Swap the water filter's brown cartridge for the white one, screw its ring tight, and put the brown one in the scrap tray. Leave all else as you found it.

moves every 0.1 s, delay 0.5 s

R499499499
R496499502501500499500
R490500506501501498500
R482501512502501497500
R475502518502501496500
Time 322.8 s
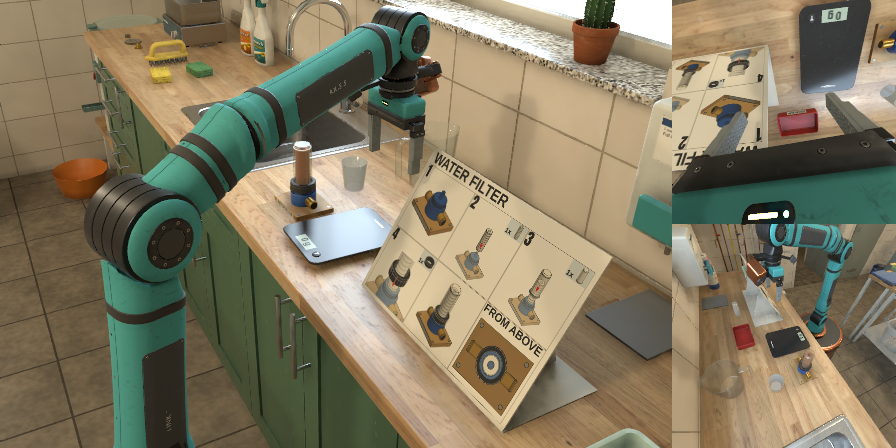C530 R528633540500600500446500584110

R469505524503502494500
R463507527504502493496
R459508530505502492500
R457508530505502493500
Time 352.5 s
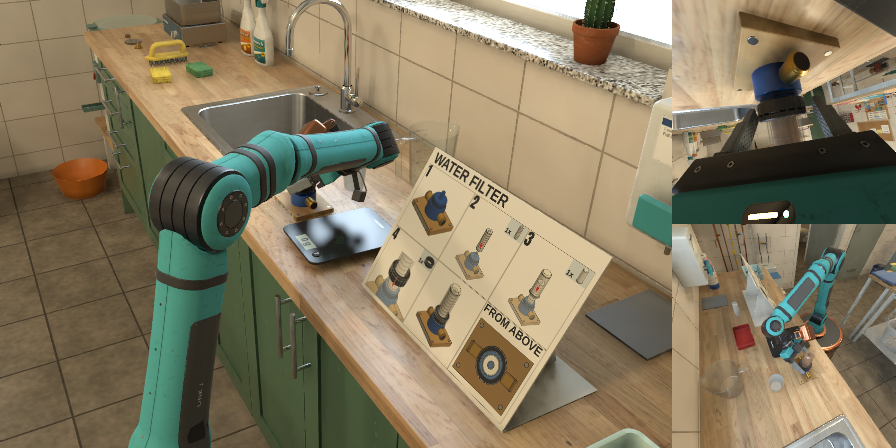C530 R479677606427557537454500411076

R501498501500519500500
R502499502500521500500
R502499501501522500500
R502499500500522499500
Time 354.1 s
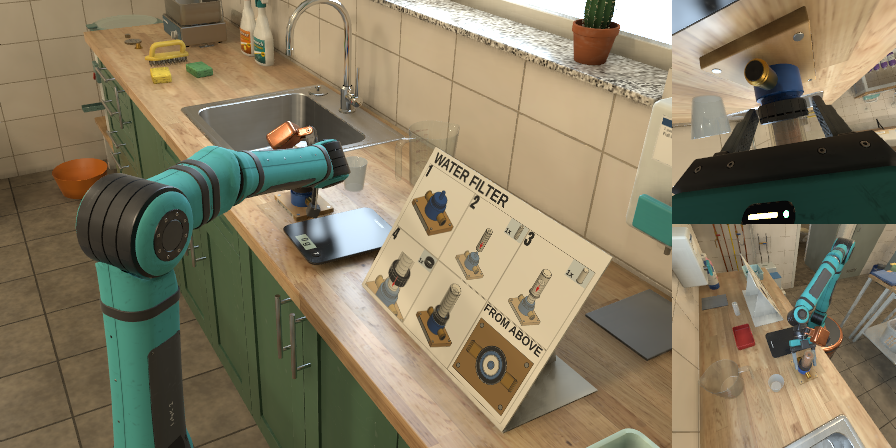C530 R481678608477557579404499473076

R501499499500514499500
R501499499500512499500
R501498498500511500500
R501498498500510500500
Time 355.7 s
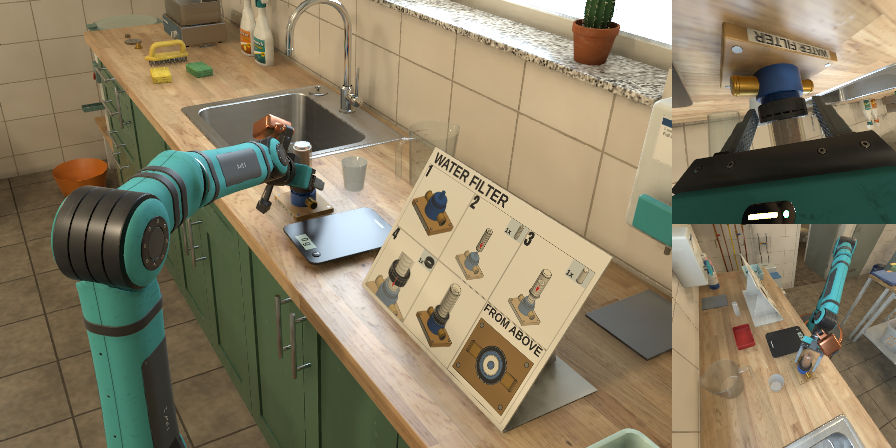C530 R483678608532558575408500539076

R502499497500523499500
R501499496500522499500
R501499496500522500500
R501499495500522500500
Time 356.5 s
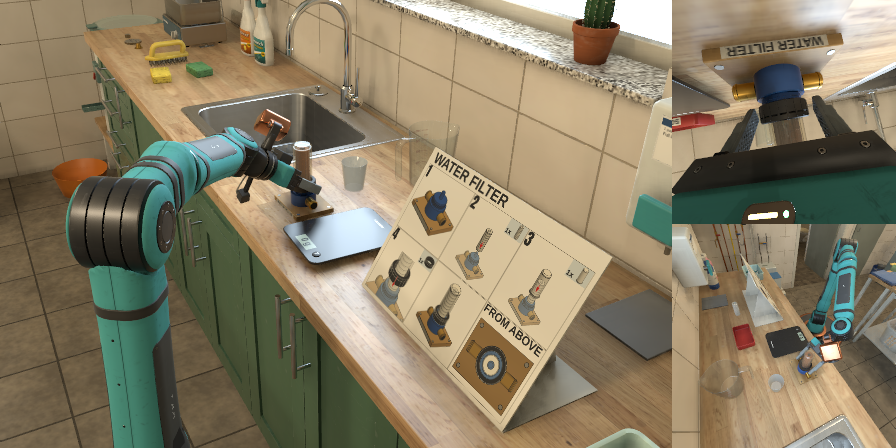C530 R484678607564557551438500578076

R501498497500522500500
R500498496499522500500
R500499496499522500500
R500499496499523500500
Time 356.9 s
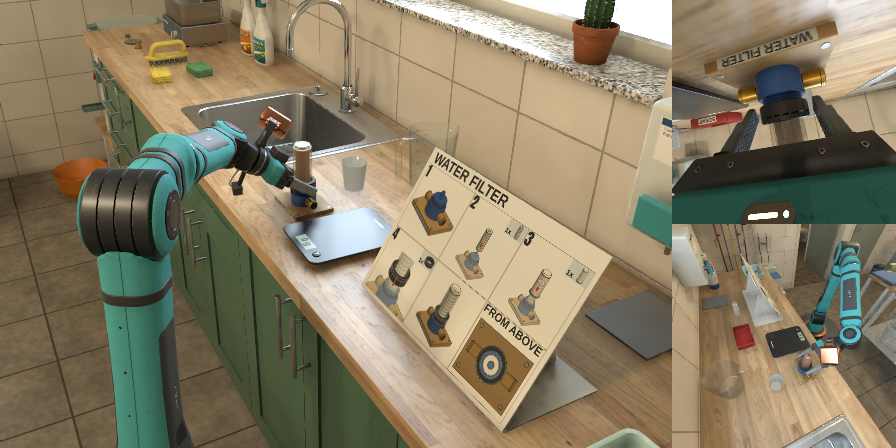C530 R485678606574557535458499591076

R500499496500522500500
R500499496500522500500
R499498496500522500500
R499498496499521500500
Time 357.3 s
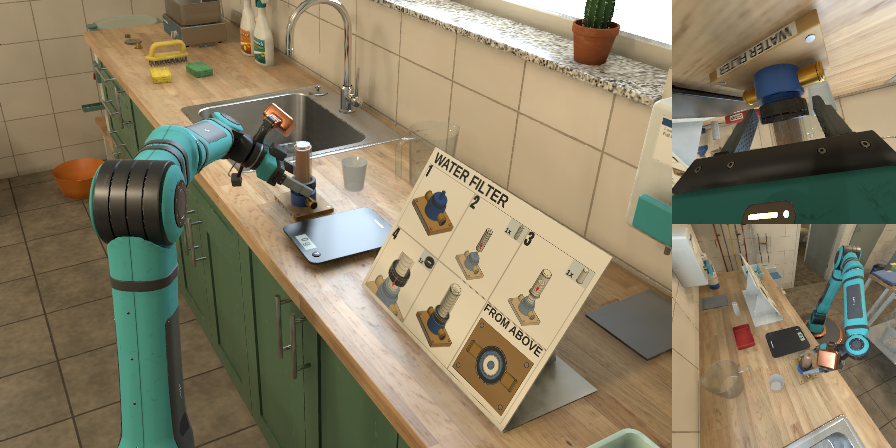C530 R485678605581557510488499599076

R499499497499519500500
R499499497499515500500
R499499498500511500500
R499498497500507499500
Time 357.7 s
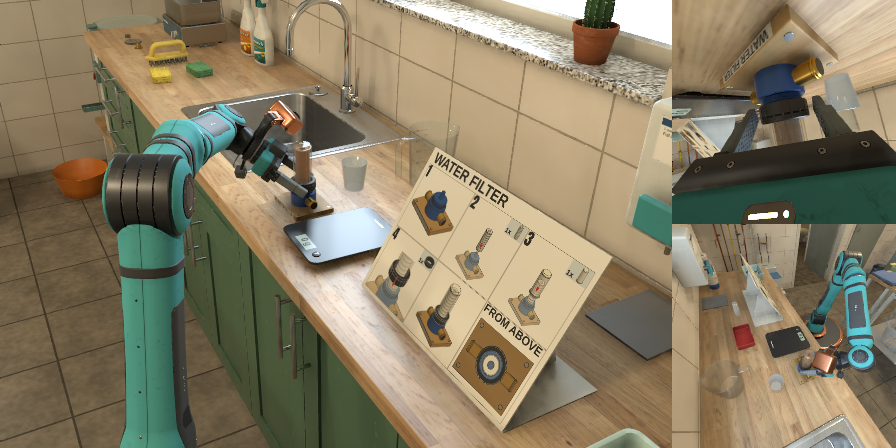C530 R485678604581558488516499599076

hold
hold
hold
R500499499500500500460
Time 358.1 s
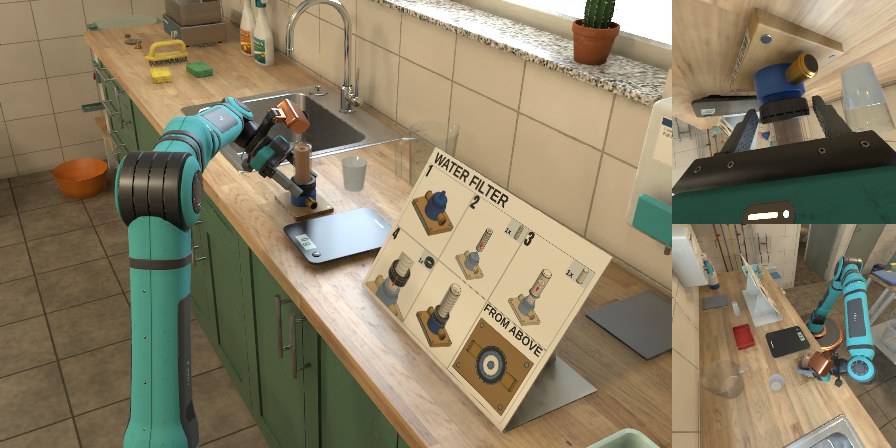C530 R485678604575558469539500592076

R500499499500500500460
R500498499500500500460
R499498497500500501460
R499498497500500501490
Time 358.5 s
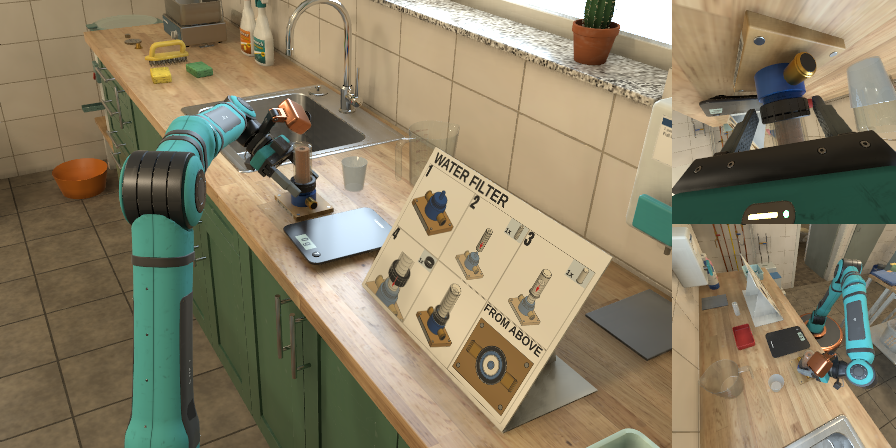C530 R485678603574557464544500590076

R499498497500500500490
R499498497500500500490
hold
hold
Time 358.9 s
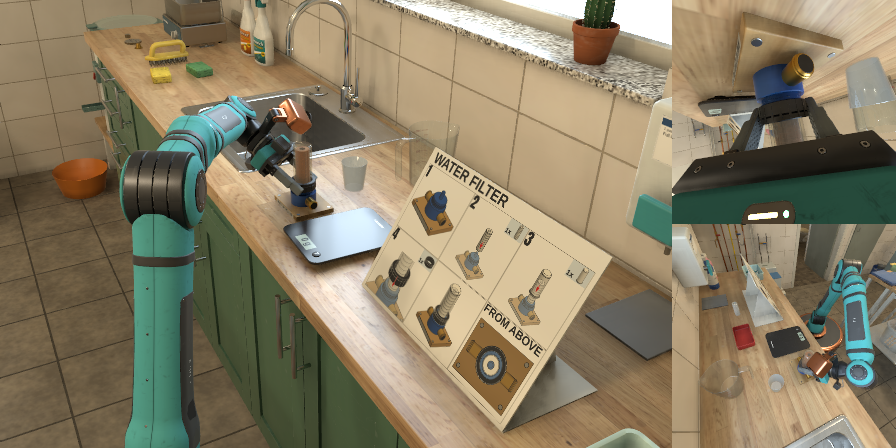C530 R485678604574557464544500590058

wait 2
R499498497500498500500
R499498497500495500500
R499498498500491500500
R499498498500488500500
R499498499500484500500
R500498499500481500500
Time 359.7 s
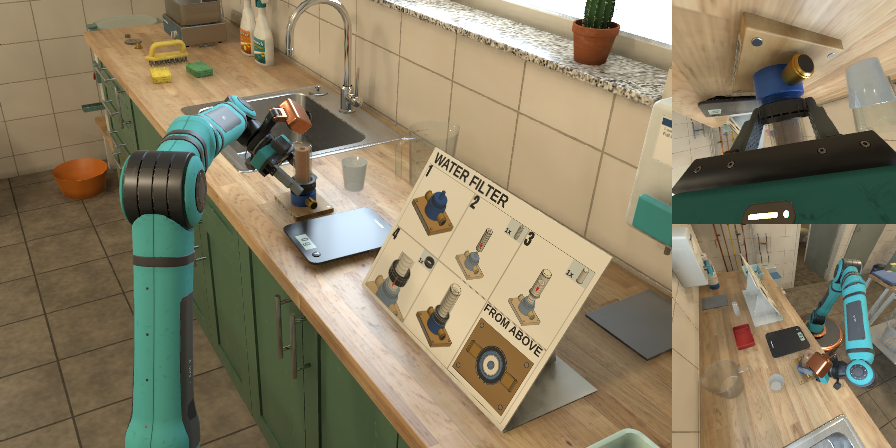C530 R485678604574557464544500590058

R500498499500480500500
R499498499500480500500
R499498499500480500500
R499498500500480500500
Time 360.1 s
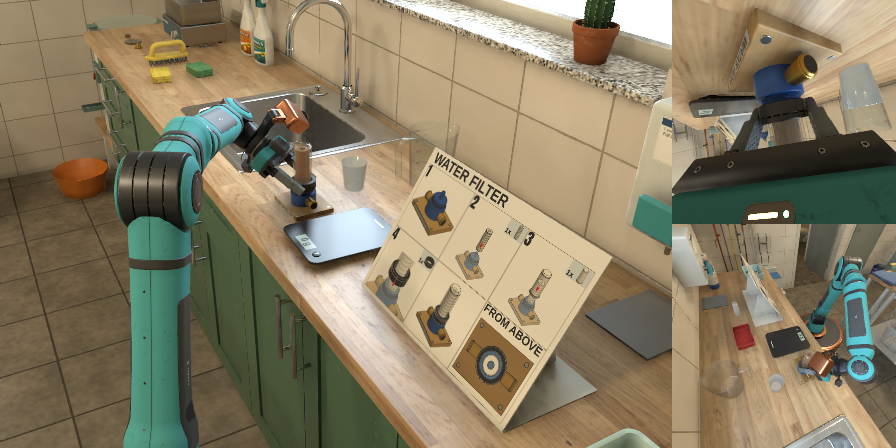C530 R485678604577557472535499594058

R499498499500480500500
R499498499500480500500
R499498499499480500500
R499497499499480500500
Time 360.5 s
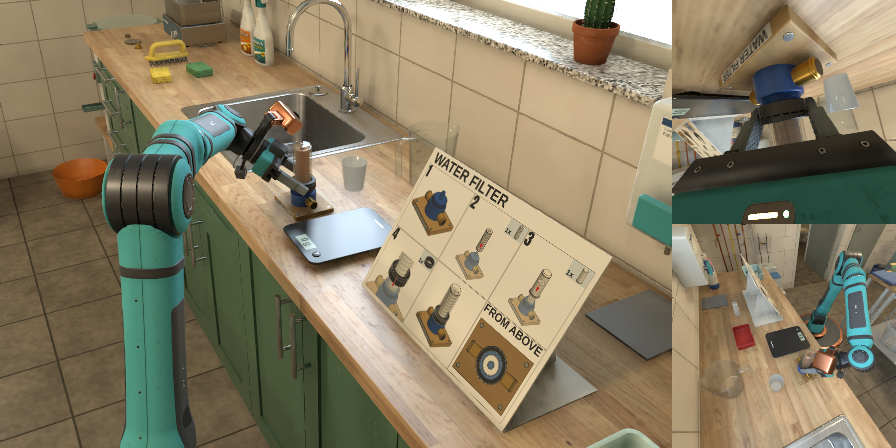C530 R485678605582557491511499599058

R498498499500480500500
R498498499500480500500
R498498499499480500500
R498498500499480500500
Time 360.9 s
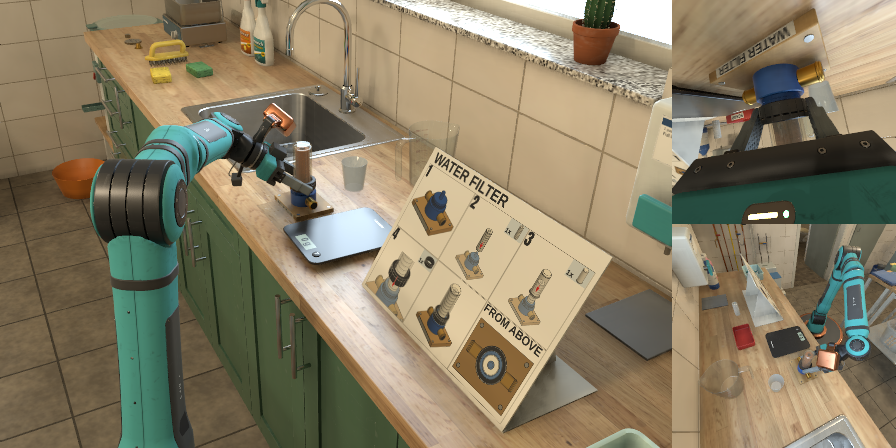C530 R485678606581557515483500598058

R498498499500480500500
R498498499500480500500
R498497499499480500500
R498498499499480500500
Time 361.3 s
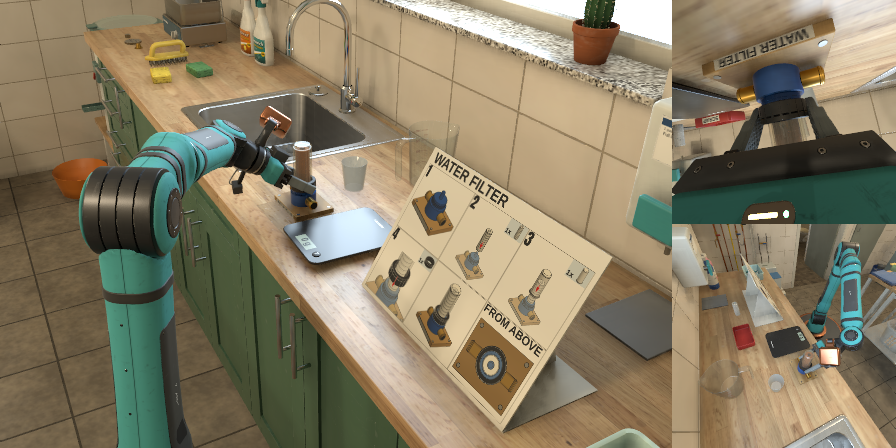C530 R485678606575557534459499591058

R498497499499480500500
R497497498500480500500
R497497498500481500500
R497497497500483500500
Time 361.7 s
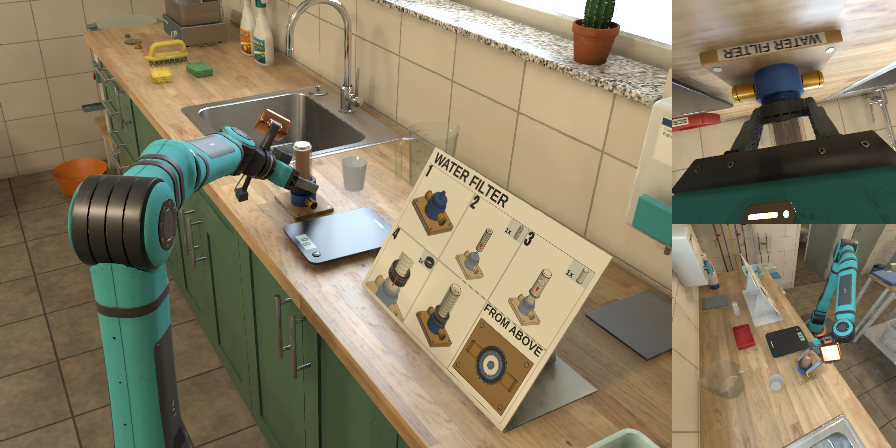C530 R484678607565557550440500580058

R498497497500485500500
R498497497500487500500
R498497497500489500500
R498497497500490500500
